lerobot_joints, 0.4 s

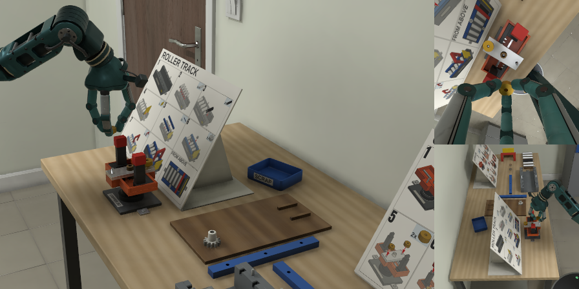R joints 70 8 112 28 -91 140, 256 -337 174, 0 0 -100, -92 38 0, 19, tips 0 -19 153, 15 9 152, -15 9 152. Torso joints 840. Base. Camera -606 -1254 646, 75 54 -38, 59 -81 1
{"j1.pos": 69.9, "j2.pos": 8.5, "j3.pos": 112.1, "j4.pos": 28.0, "j5.pos": -90.8, "j6.pos": 140.5, "grip.pos": 13, "thumb_x.pos": 0.0, "thumb_y.pos": -18.7, "thumb_z.pos": 152.8, "index_x.pos": 15.4, "index_y.pos": 8.9, "index_z.pos": 152.1, "middle_x.pos": -15.0, "middle_y.pos": 8.7, "middle_z.pos": 152.5, "t1.pos": 839.7, "forward.pos": 0.0, "left.pos": 0.0, "turn_left.pos": 0.0}

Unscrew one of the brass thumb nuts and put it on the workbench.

{"j1.pos": 55.9, "j2.pos": 2.9, "j3.pos": 111.1, "j4.pos": 25.7, "j5.pos": -83.0, "j6.pos": 141.9, "grip.pos": 3, "thumb_x.pos": 0.0, "thumb_y.pos": -7.6, "thumb_z.pos": 147.6, "index_x.pos": 5.2, "index_y.pos": 0.8, "index_z.pos": 146.9, "middle_x.pos": -3.9, "middle_y.pos": 0.6, "middle_z.pos": 146.4, "t1.pos": 839.7, "forward.pos": 0.1, "left.pos": 0.0, "turn_left.pos": 0.0}
